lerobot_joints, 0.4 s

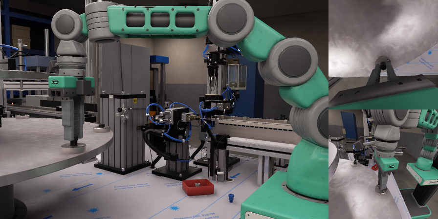R joints -32 35 7 54 1 83 19, 566 313 1043, 0 0 -100, 21 -98 0, 21. Torso joints 505. Camera -23 734 1169, 59 -80 -9, -81 -59 1
{"j1.pos": -31.9, "j2.pos": 35.0, "j3.pos": 7.5, "j4.pos": 54.3, "j5.pos": 1.1, "j6.pos": 83.0, "j7.pos": 18.9, "grip.pos": 19, "t1.pos": 505.0}

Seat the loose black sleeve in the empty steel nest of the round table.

{"j1.pos": -31.9, "j2.pos": 34.8, "j3.pos": 8.3, "j4.pos": 55.3, "j5.pos": 0.9, "j6.pos": 81.5, "j7.pos": 19.2, "grip.pos": 0, "t1.pos": 505.0}
